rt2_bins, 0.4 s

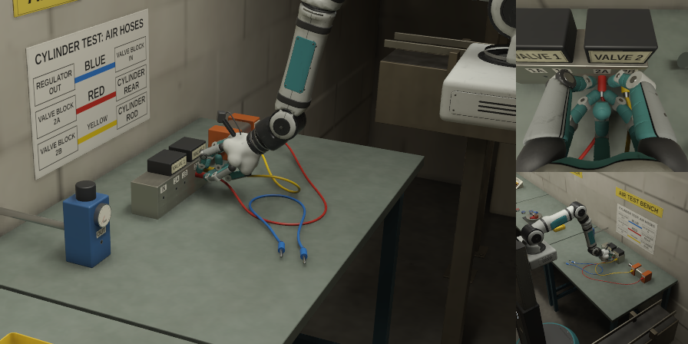R 725 -29 51, 76 -2 -65, -54 -57 -62, 23, tips 0 -28 146, 27 -9 147, 8 6 146, 12 -17 93, -8 -6 145. Base. Camera -56 1714 826, 33 -87 -37, -93 -37 3

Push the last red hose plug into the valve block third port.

0 127 129 128 128 128 128 215 128 128 128 128 128 128 141 141 137 128 128 128 112 119 137 128 128 128
